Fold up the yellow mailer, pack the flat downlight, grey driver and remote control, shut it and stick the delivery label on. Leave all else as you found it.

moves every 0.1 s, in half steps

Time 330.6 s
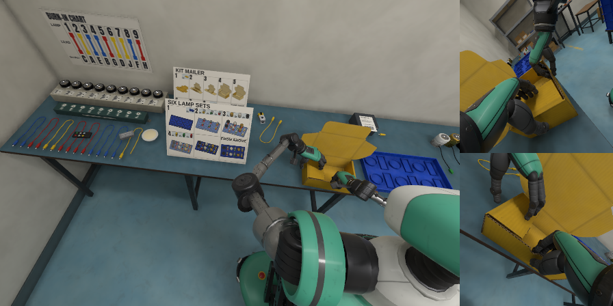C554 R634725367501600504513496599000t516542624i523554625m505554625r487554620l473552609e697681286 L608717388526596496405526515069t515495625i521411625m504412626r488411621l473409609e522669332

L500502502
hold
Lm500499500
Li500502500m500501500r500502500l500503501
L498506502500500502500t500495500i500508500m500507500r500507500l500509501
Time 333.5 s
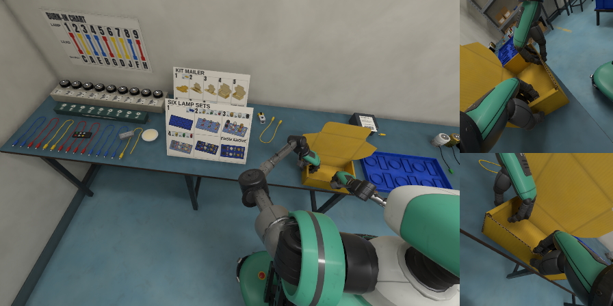C554 R634725367501600504513496599000t516542624i520554625m504554625r488553620l473551609e697681286 L606727389502600500401502516019t515470623i521437625m504435624r488433621l473436609e527666335

L494502503500500504500i499510497m500503499r500502500
Ri502481491m501494497 Li499511497m500504499
Lt501484495i500513496m500505499r500502499
Rt506531484i501482492m501494498 Lt502483495i500514496m500506499r500503499l500501500
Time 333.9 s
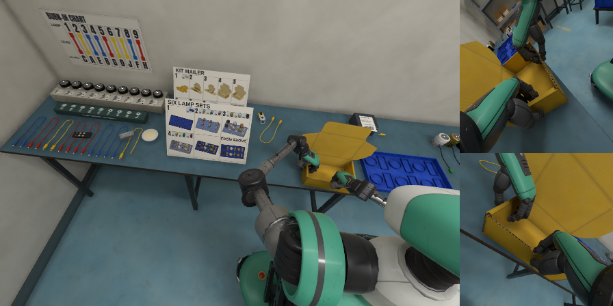C554 R634725367501600504513496599000t516542624i521554625m503554625r488553620l472551608e697681286 L605727389501600500401501516017t515468623i521437625m504436624r488435621l473438609e527666335

Rt504531484i498486494 Lt502481494i499514496
Lt502479493i499515495m501507498l500502500
Lt502477492i499516495m501508498
Lt502476491i499517494
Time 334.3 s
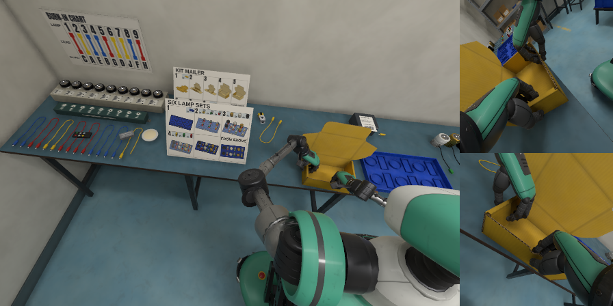C554 R634725367501600504513496599000t517542624i523554625m503553625r488553620l473551608e697681286 L605727389501600500401501516016t515468623i521438625m504437624r488436621l473440609e527666335

hold
Lt503474490i499518494m500508497r500502500
hold
Rt503531484m501493496l500497499 Lt503473489i499518493r500502500
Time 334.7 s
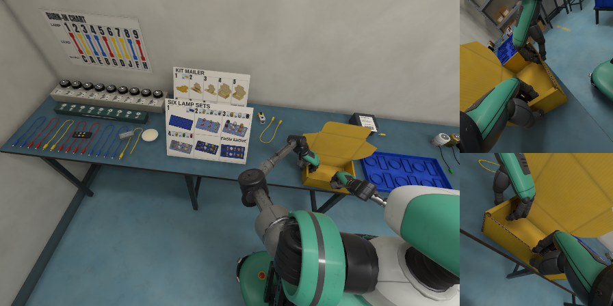C554 R634725367501600504513496599000t517542624i523554625m503553625r488553620l473551608e697681286 L605727389501600500401501516013t515467623i521440625m504438624r488437621l473440609e527666335

Lt503470487i499520492m500510496r500502500
hold
Lt504470486i500519492r500503499
L506500499500500500500t505472486i500517493m501506498r500503499l500501500
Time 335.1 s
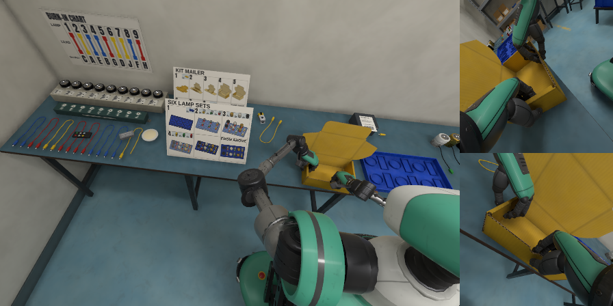C554 R634725367501600504513496599000t517542624i523554625m504553625r488553620l473551608e697681286 L604727389500600500401500516004t514463622i520445624m504443623r488440621l473440609e526666335

Ri497485493 Lt505470486i500518493m501507498
hold
L504502498t504474488i499515493m500505498r500501500
L504506498t503478490i498513494
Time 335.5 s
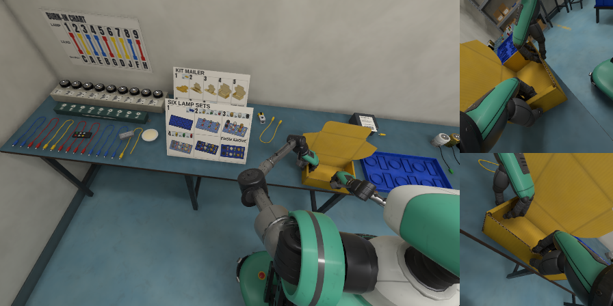C554 R634725367501600504513496599000t517542624i523554625m504553625r488553620l474551608e697681286 L604727390500600501401500515004t515463623i522445625m505443624r488441620l473441609e526666335

L504510498t503480492i498512495m500504499
L504510498t503482493i499511496m500503499
L504512498t503483494i499510496
Rt502530485i496484493 Lt503484494r500500501
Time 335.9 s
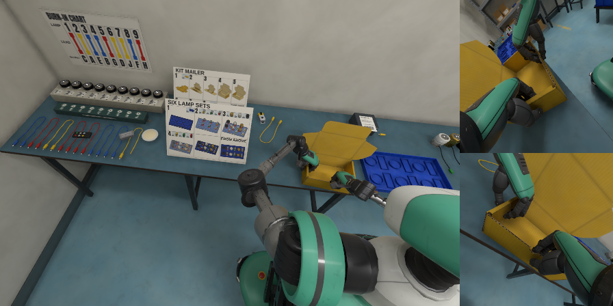C554 R634725367501600504513496599000t517542624i523554625m504553625r488553620l474551608e697681286 L605727389500600501401500515005t514464623i520445625m504443624r488442620l473441609e526666335

Lt503485495i500509496m500502499
hold
Ri500482492 Lr500502500
Li500508497
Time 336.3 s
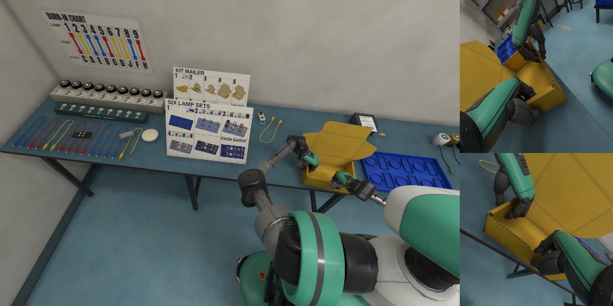C554 R633725367501600504513496599000t515542624i520554625m503554625r488553620l472551609e697681286 L605727389500600501401500515005t515464623i521445624m504443624r488442621l473441609e526666335

L504512498t503485495
hold
Lr500502499
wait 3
Lt503487496i499507497r500501500
Lt503488497i499506498m500501500
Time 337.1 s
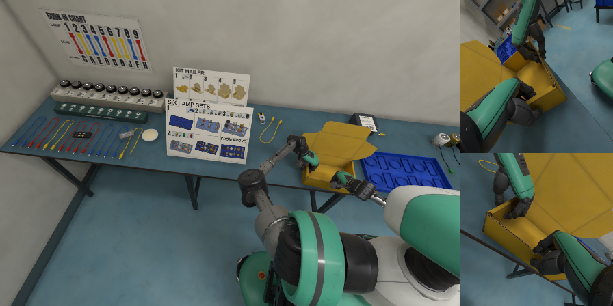C554 R634725367501600504513496599000t516542624i522554625m504554625r488553620l473551609e697681286 L605727389500600501401500516005t515464623i521445624m504444623r487443621l473441609e527666335

L502510498t503489497
L502508498i500506498
hold
hold
R500500502500500500500t500516494i499491497m500496499r500499500l500498500 Li500505498
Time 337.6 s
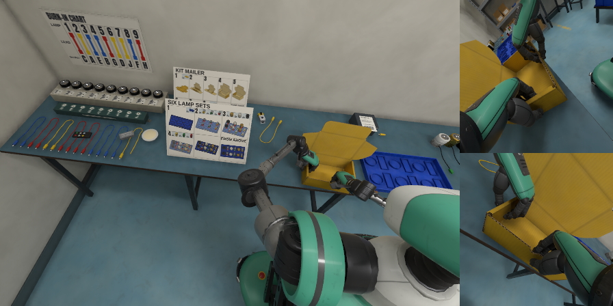C554 R634725367501600504513496599000t516542624i522554625m504554625r488553620l473551609e697681286 L605727389500600501401500516005t515465623i521445624m504443624r487443621l473441609e527666335

Rt501500500i500499500m500499500r500499500l500500501
Rt500499500i500501500m500501500r500501500l500501500
Rt500499499i500502499m500502499r500502500l501500499
Rt500499499i500502499m500503499r500503500l501501499
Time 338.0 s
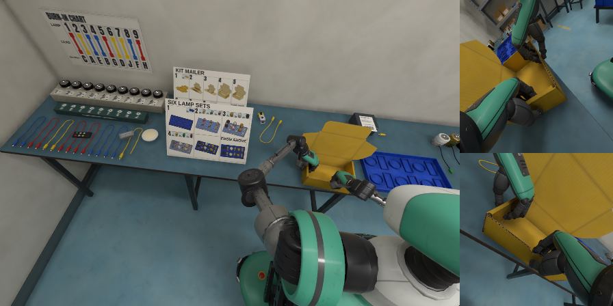C554 R633725367501600504513496599002t516539625i522556625m503555625r488554620l474551609e697681286 L605727389500600501401500516005t515465623i521445624m504443624r487443621l473441609e526666335

Rt500499500i500503500m500503500r500504500l501501499
Rt499491500i500508501m500508501r500509501l498512500
Rt499489500i499509500m500509500r500511501l497515501
Ri499506500m501507500r500507501l498512501
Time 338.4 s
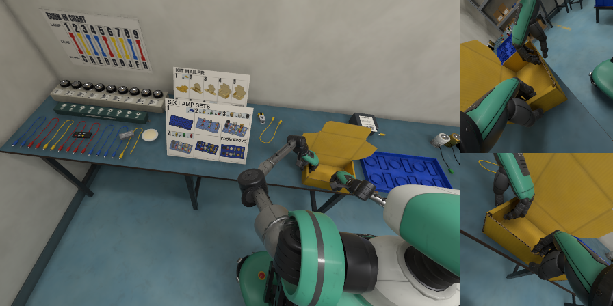C554 R633725367501600504513496599016t515532624i522563625m503563625r488563621l472562609e697681286 L605727389500600501401500516005t515465623i521445624m504443624r487443621l473441609e526666335

Rt500496500l500507500
hold
hold
R502496500502500500500
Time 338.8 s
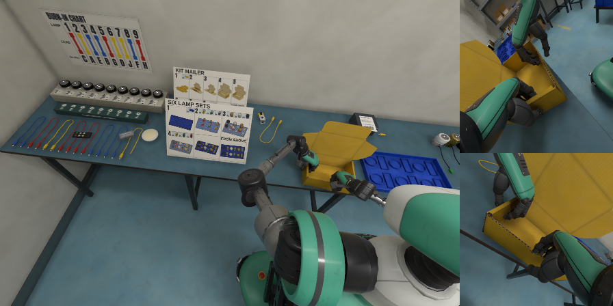C554 R633725367501600504513496599023t515528624i521565625m504566625r488566622l472569609e697681286 L605727389500600501401500516005t515465623i521445624m504443624r487443621l473441609e526666335

R501490496506500499500
R501480494510502499500
R500472496514502498500
R498468498514502498500
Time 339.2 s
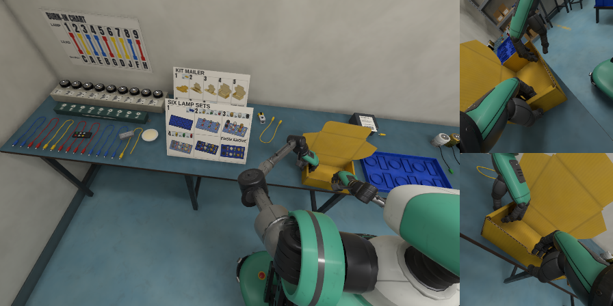C554 R634722366501600510514490599023t515528624i521565625m504566625r488566622l472569609e698681285 L605727389500600501401500516005t515465623i521445624m504443624r487443621l473441609e526666335

R500466498512502499500
R502466500512502499500
R500464500514500498500
R488472501516500498500
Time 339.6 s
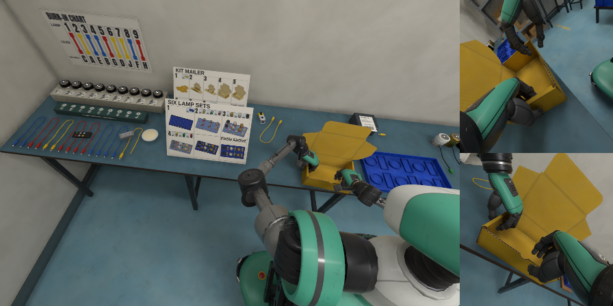C554 R634713366503598521514479597023t515528624i521565625m504566625r488566622l472569609e699680284 L605727389500600501401500516005t515465623i521445624m504443624r487443621l473441609e526666335

R468484506518500498500
R451492508520498498500
R444492507522498495500e466520516 Lt503490497m500502499
R446492507522498497500
